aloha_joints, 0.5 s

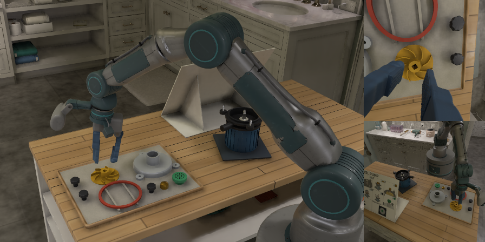R joints -34 45 80 7 49 47, 575 396 80, 4 13 -99, 29 95 13, 35. Torso joints 185. Camera -511 624 805, 80 -37 -48, -41 -91 2
[-0.596, 0.784, 1.398, 0.116, 0.857, 0.822, 0.38, 0.185]

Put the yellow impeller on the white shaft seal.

[-0.599, 0.808, 1.404, 0.118, 0.825, 0.822, 0.39, 0.185]
